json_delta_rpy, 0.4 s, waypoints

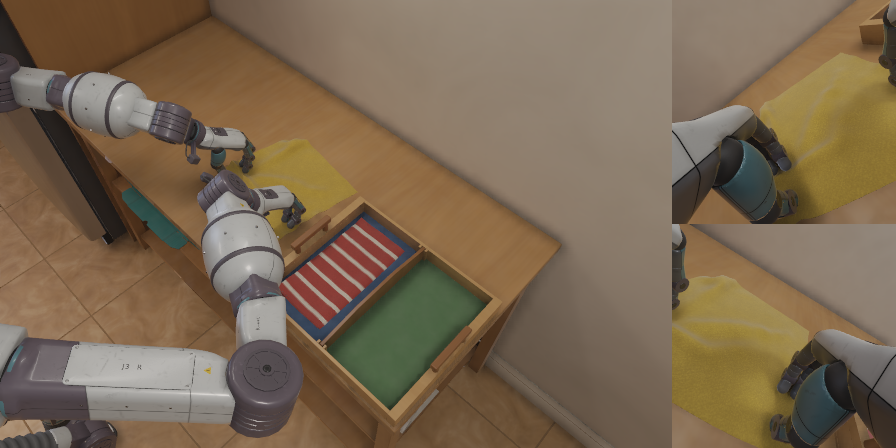R 744 -154 20, 1 0 -100, 98 -18 1, 31, tips 22 34 152, 30 85 153, 6 87 154. L 786 62 20, 1 0 -100, -98 18 -1, 29, tips 22 -35 152, 30 -83 154, 6 -87 154. Base. Camera 292 -826 1114, 41 42 -81, 70 -71 -1

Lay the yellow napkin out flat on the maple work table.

{"right": {"position": {"x": 1.4, "y": -0.6, "z": -3.7}, "rotation": {"roll": -0.1, "pitch": -0.3, "yaw": 0.0}, "grip": 0.01, "thumb": {"thumb_x": 1.9, "thumb_y": 18.1, "thumb_z": -3.5}, "index": {"index_x": 0.0, "index_y": -12.1, "index_z": -2.5}, "middle": {"middle_x": 0.0, "middle_y": -8.1, "middle_z": -1.1}}, "left": {"position": {"x": 1.6, "y": 0.2, "z": -2.2}, "grip": 0.19, "thumb": {"thumb_x": 0.0, "thumb_y": -5.8, "thumb_z": -1.1}, "index": {"index_x": 0.0, "index_y": 4.7, "index_z": -1.0}, "middle": {"middle_x": 0.0, "middle_y": 3.1, "middle_z": -0.5}}, "base": {"forward": 0.2, "left": -0.1, "turn_left": 0.0}}
